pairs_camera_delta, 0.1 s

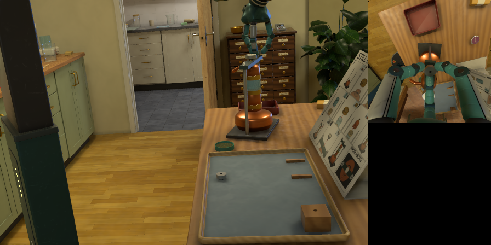R 249 -248 1441, 9 95 30, 63 18 -76, 25, tips 0 -21 152, 18 10 153, -18 10 153. Base. Camera 484, -9 -95 -30

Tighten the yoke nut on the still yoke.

position x=+0 y=+0 z=+0 grip=-18 thumb thumb_x=+0 thumb_y=+5 thumb_z=+0 index index_x=-3 index_y=-1 index_z=+0 middle middle_x=+1 middle_y=+0 middle_z=+0 | base forward=+0 left=+0 turn_left=+0.0
